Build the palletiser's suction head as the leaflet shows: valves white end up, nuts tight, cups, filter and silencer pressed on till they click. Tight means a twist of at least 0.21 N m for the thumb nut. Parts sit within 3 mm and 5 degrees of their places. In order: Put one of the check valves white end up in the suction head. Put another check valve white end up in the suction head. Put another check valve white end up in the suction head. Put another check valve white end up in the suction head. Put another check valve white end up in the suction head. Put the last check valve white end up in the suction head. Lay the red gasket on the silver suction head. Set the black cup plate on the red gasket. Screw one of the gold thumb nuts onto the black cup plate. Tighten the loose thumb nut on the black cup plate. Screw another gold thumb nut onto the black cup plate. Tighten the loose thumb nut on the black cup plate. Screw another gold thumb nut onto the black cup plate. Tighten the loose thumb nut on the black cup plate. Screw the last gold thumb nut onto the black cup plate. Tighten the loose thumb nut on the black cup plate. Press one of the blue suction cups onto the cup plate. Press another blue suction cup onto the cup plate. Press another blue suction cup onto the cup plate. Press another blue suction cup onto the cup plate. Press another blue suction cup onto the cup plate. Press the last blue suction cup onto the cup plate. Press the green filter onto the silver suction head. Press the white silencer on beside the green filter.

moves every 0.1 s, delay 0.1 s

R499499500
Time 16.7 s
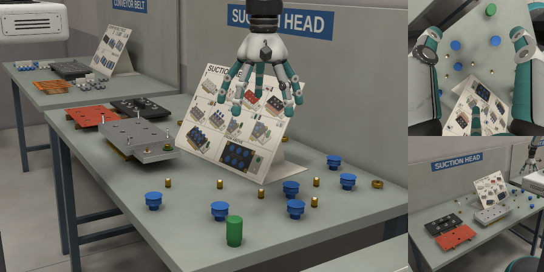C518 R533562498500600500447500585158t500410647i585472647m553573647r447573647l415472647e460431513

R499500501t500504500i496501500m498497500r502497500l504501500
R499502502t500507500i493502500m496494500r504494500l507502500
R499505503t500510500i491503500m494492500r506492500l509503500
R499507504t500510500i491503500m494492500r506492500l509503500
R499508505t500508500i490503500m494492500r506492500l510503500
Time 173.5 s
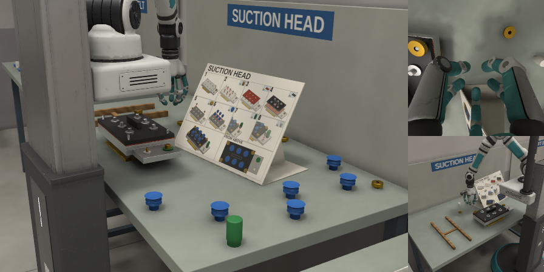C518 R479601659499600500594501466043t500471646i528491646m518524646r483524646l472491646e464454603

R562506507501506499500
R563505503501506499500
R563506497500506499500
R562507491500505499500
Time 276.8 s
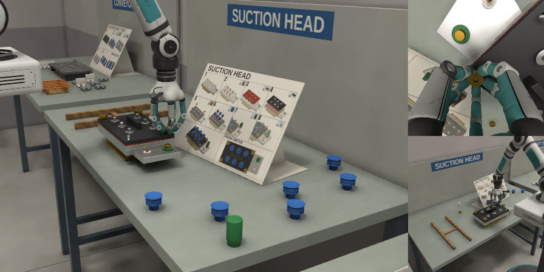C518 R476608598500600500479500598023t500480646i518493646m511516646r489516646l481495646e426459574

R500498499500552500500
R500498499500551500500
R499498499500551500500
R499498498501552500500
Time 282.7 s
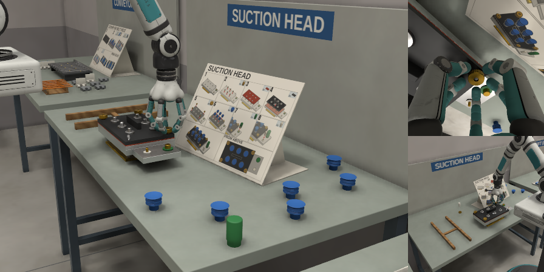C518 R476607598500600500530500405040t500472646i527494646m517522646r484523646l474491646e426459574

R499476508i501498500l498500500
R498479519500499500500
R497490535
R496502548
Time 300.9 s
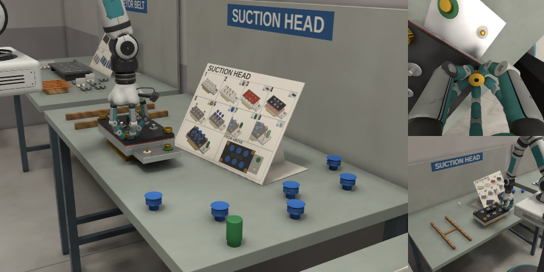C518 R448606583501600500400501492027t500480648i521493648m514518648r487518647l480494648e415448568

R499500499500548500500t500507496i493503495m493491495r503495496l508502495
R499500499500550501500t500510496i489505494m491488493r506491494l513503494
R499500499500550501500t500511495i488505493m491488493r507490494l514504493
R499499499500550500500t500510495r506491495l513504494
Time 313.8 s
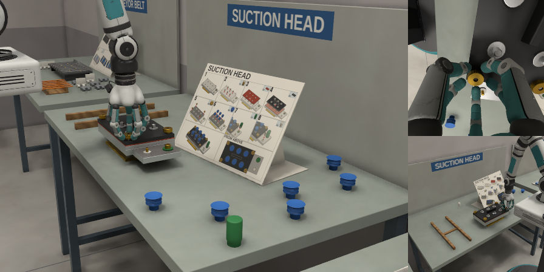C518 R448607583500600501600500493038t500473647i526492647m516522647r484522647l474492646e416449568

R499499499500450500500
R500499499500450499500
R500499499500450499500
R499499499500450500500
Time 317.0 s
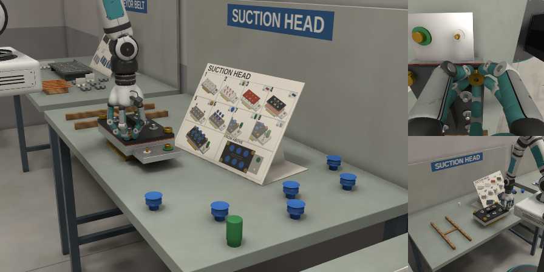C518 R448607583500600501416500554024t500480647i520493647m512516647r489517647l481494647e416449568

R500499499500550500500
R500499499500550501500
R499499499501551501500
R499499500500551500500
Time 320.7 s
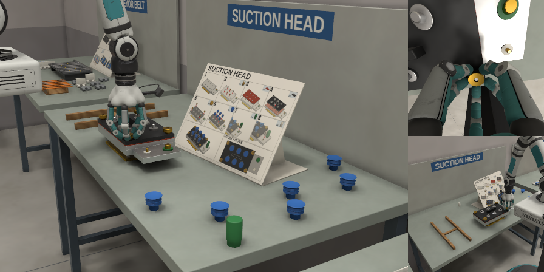C518 R448607583500600501449501414030t500478646i522493647m513519647r487519647l478493646e416449568

R499499499500450500500t500498500r498502500
R499500499500449500500l499500500
R499500499500449500500
R500499499500450500500m500499500
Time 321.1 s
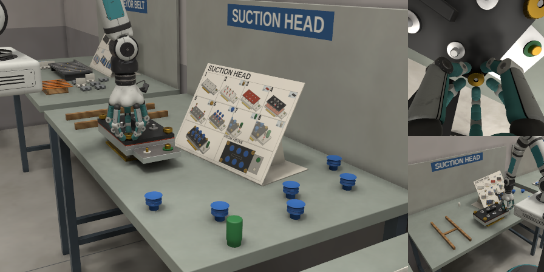C518 R448607583500600501524500403039t500473646i526491647m516522647r484523647l474491646e416449568

R500499499500450499500
R500499499500450499500
R499499499500450500500
R499499499500450500500
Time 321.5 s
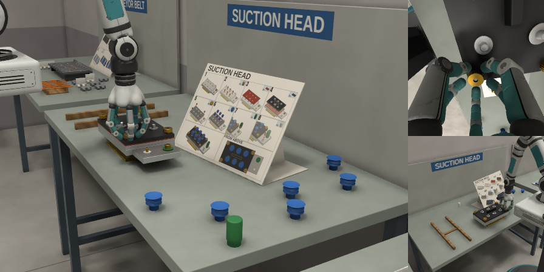C518 R448607583501600500590500456039t500473646i526491647m516522647r484523647l474492646e416449568

R500500499500449500500
R500500499500449500500
R500499499500450500500
R499499499500450499500
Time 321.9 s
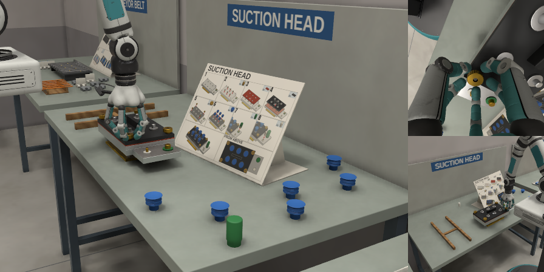C518 R448607583500600501598500522039t500473646i526491647m516522647r484523647l474492646e416449568

R499499499500450499500
R499499499500450500500
R500499499500449500500
R500500499500449499500
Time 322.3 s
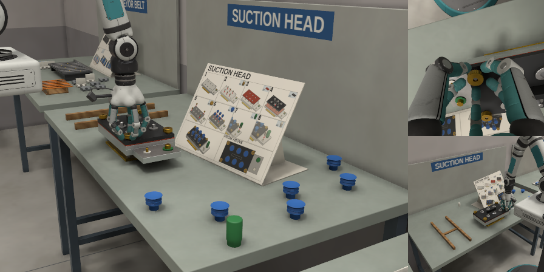C518 R448607583500600501555499584039t500473646i526491647m516522647r484523647l474492646e416449568

R499500499500450499500
R499499499500450500500
R500499499500450500500
R500499499500450499500
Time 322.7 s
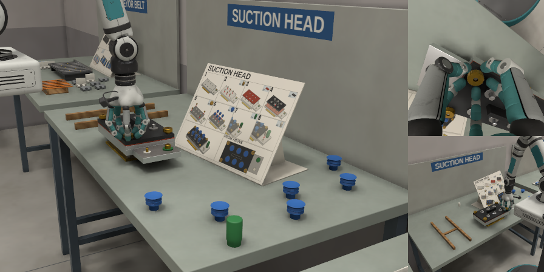C518 R448607583500600501480499598039t500473646i526491647m516522647r484523647l474492646e416449568

R499499499500449499500
R499499499500449499500
R500499499500450500500
R500499499499450500500
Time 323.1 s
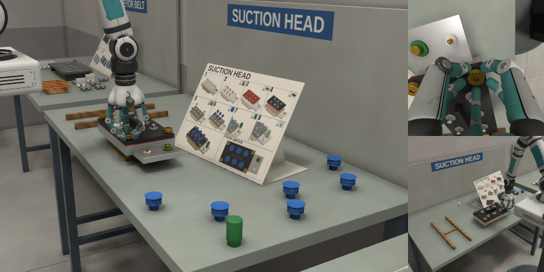C518 R448607583500600501412500548039t500473646i526491647m516522647r484523647l474492646e416449568

R499500499500450499500
R499500499500456499500
R500499498500475500500
hold
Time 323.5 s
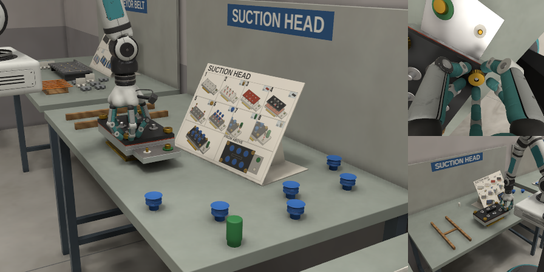C518 R448607583500600500401501486039t500473646i526491647m516522647r484523647l474492646e416449568

hold
R499499499500502500500i499501499m499500500
R499499499500503500500t500503500i495502499m497497500r503496500l503501500
Rt500504500i495502500m497496500l504501500
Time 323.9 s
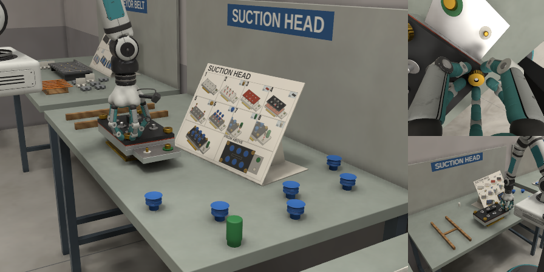C518 R448607583500600500402500481039t500473646i525491647m516522647r484523647l474492646e416449568

R500500499500502500500t500504500m497496500r503496500l504501500
R500500499500503500500t500504500i496502500m497496500r503495500l504501500
R499499499500507500500t500504500i495502500m497496500r503496500l504502500
R499499499500523500500t500504500i499500499m500499499r503495499l504502500
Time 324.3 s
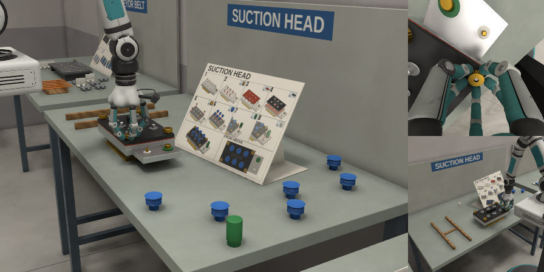C518 R448607583500600500401500484029t500478646i521493647m513518647r487518647l478493646e416449568

R499500499500541500500t500501500i498501499m498498499r501498499l501500500
R499500499501550500500t500508496i487505493m491489493r508489493l511503494
R499499499501551500500t500516491i475509485m484479485r514479485l522507486
R500499499500551500500t500523485i468512476m479473477r519473477l530510478
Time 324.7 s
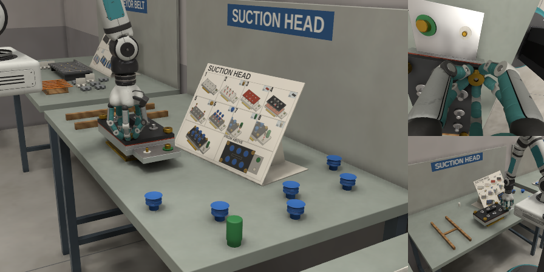C518 R448607583500600501407500537025t500479647i520493647m513516647r488517647l480494647e416449568

R500499500500551500500t500522486i469512478m481474478
R500499500500551500500i470512478
R500498500500551500500l528510480
R500498500501551500500
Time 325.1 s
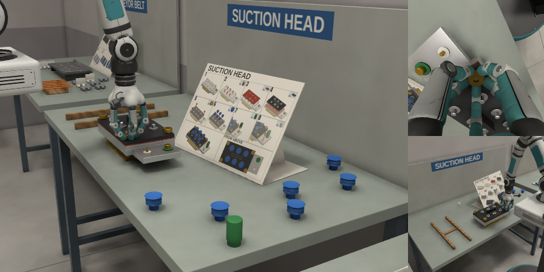C518 R448608583500600500460500592023t500481646i518493646m511516646r489516646l482493646e416449568

R500499500501551500500
R500498500500552500500
R500498500500552500500
R500499500501551500500i471513478r517473478
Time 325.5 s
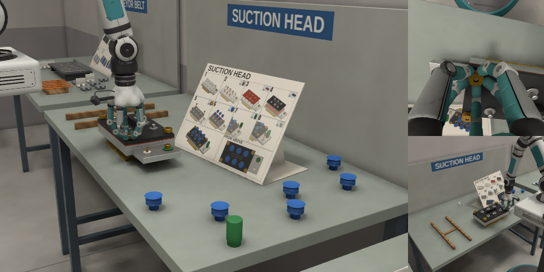C518 R448608583500600500537500593023t500481646i518493646m511516646r489516646l482493646e416449568

R500498499501551500500
R500498499500551500500
R500499500500551500500
R500498499501551500500
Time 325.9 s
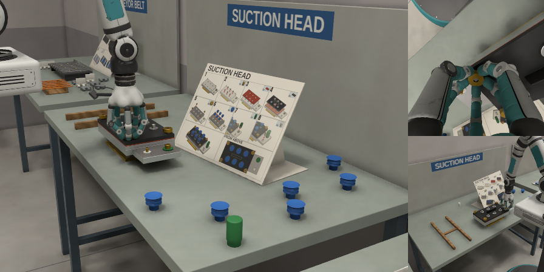C518 R448608583500600500592500540023t500481646i518493646m511516646r489516646l482493646e416449568

R500498499501551500500
R500498499501548500500
R500498499500536500500
R500498499500524500500t500519488i474513481m484475481r516475481l525511482
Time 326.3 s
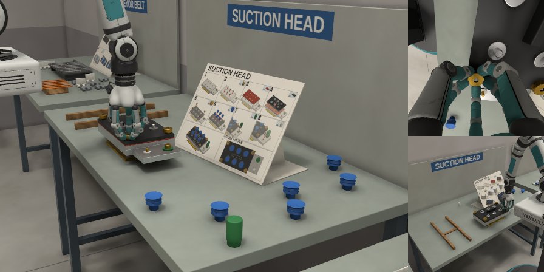C518 R448608583501600501594500465023t500481646i518493646m511516646r489516646l482493646e416449568

R500498499501518500500t500521486i471514478m483473478r517473478l528511479
R500498499501517500500t500515491i479512486m487479486r513479486l521509487
R500498499500517500500t500517490i477513484m485478484r514477484l523509485
R500498499500517500500t500519488i473514481m483476481r515475481l526509482
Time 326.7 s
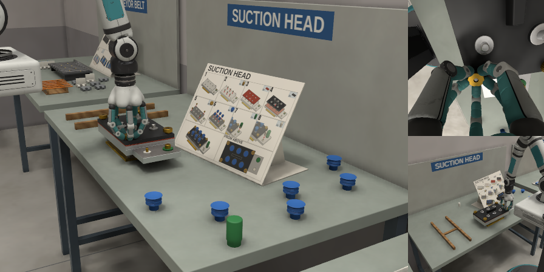C518 R448608583501600501578500437023t500481646i518493646m512515646r489516646l481494646e416449568

R500499499500517500500t500521487i470514478m481474478r516472478l529509480
R500499499500518500500
R500498499501518500500m480475478r515471478
R500498500501516500500m479476478r514471479l528507480
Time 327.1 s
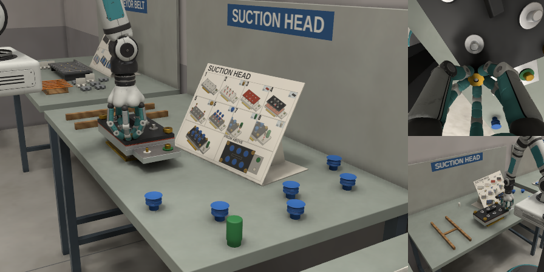C518 R448608583501600500559500419023t500481646i519494646m513514646r491517646l482495646e416449568

R500498500500512500500
R500498499500508500500
R500498499500507500500i471515478m478476478r512470479l529505481
R500498499500507500500
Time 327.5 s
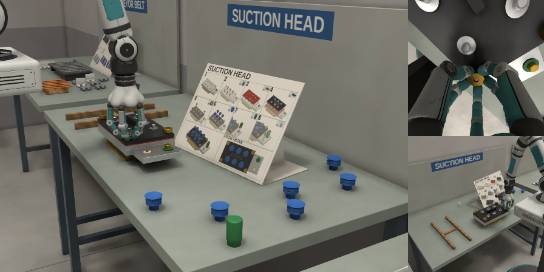C518 R448608583501600500543500410023t500481646i519493646m514514646r491518646l482496645e416449568

R500498499500506500500
R500498500501506500500m477477478r511469479l529504481
R500498500501507500500
R500498499500507500500
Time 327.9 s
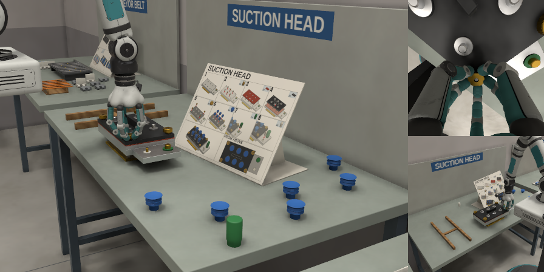C518 R448608583501600501534500406023t500481646i518493646m514514646r491518646l482496645e416449568

R500498499500507500500t501522486i471516477m476478478r510469478l529503480
R500498500500507500500
R500498499500507500500t501522486m474479478r511469478l529501481
R500498499500507500500t501521487i472517478r516473479l530499481
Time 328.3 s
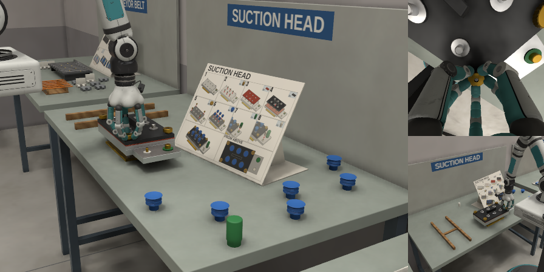C518 R448608583501600500527500404023t500481646i518493646m514514646r487515646l481497645e416449568

R500498499501507500500
R500498499501507500500
R500498499500507500500t501521486m473481478l531497480
R500498499500507500500
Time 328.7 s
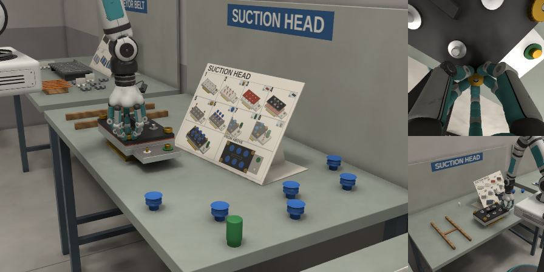C518 R448608583501600501518501402023t500481646i518493646m514513646r488515646l481497646e416449568

R500498499500507500500
R500498499500508500500t501521487m471482478r516473479l532496480
R500499499500513500500
R500499499500499500500i473518478l532494479
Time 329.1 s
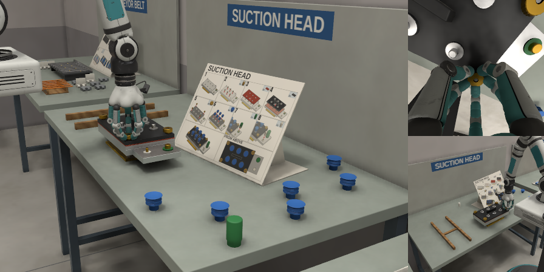C518 R448608583500600500509500400023t500481645i517493646m514513646r488515646l481497646e416449568

Rm470483477
hold
Rt501521487i474517479m471483478r518474478l532498479
hold
Rt501518489i476514482m477481480r516477482l529499482
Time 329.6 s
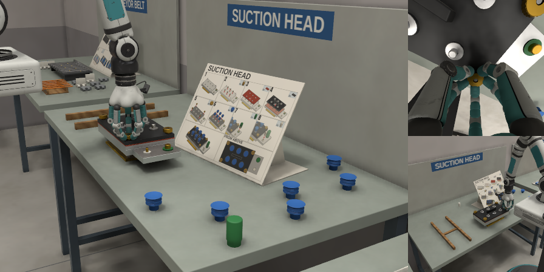C518 R448608583500600500511500401023t500481645i517493646m514514646r487515647l481494646e417449568

Rt500508496i490507494m490492494r507489494l513500494
R499498499t500499500i499500500m499500500r500499500l500499500
Ri501500500m500501500r499500500l500499500
Rl500499500
Rt500500499i500501499m499501499r499500499l500499499
Rt500498499i502501499m500502499r499501499l499498499
Rt500494500i507499499m502507499r496505499l495497499
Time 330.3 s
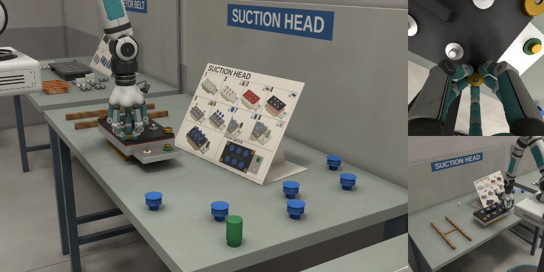C518 R448607583500600500510500401028t500478646i519492647m515515647r485517647l478494646e416449568

Rt500493501i508499500m502508500r497506500l494497500
Rt500497501i504499500m500504500r500503500l498499501
R500491499t500497501i504499501m501504501r499503501l497499501
R500482498t500494500i506498500m503505500r497505500l495499500
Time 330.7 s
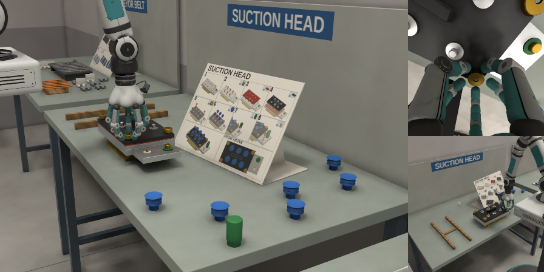C518 R448607583500600500510500401039t500473646i526492646m516522646r483522646l474491646e416449568

R502477494500499500500t500492500i508497500m505507500r496507500l492498500
R506477488i506498500
R514482477
R522488465
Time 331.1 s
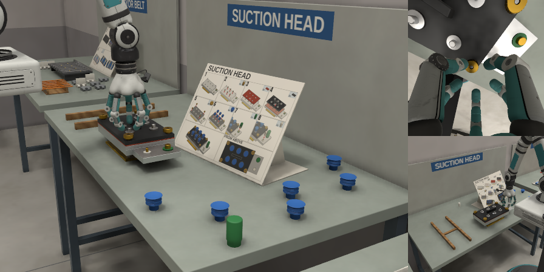C518 R450598579501600500511500401054t500465646i533489646m521528646r480528647l467489646e410443564

R525493459
R525497458
R521499465
R515499475
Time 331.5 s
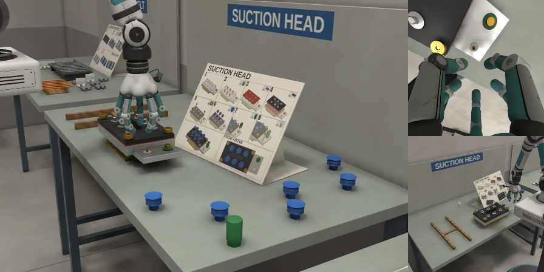C518 R461595561500600501511501401055t500464646i534489646m521529646r479529647l466489646e413443553

R507499486
hold
hold
R500499500
